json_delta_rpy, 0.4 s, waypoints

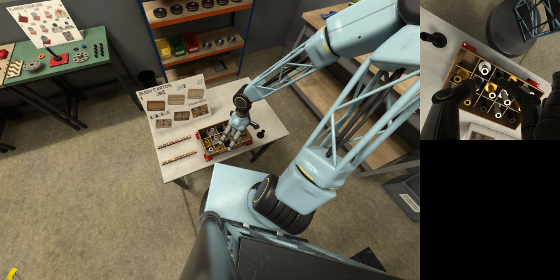R 414 140 148, -11 -8 -99, -87 49 6, 32, tips 0 -29 176, 30 124 157, 0 26 178, -30 125 157. Base. Head 13 65. Camera -1 217 887, 42 9 -90, 22 -98 0

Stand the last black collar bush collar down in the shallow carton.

{"arm": {"position": {"x": 82.8, "y": -127.0, "z": -3.9}, "rotation": {"roll": -11.7, "pitch": 6.5, "yaw": 24.3}, "thumb": {"thumb_x": 0.0, "thumb_y": 0.1, "thumb_z": 0.1}, "index": {"index_x": 0.0, "index_y": -0.6, "index_z": 0.6}, "middle": {"middle_x": 0.0, "middle_y": 0.2, "middle_z": 0.1}, "ring": {"ring_x": 0.0, "ring_y": -0.1, "ring_z": 0.1}}, "base": {"forward": 0.1, "left": 0.0, "turn_left": 0.0}}
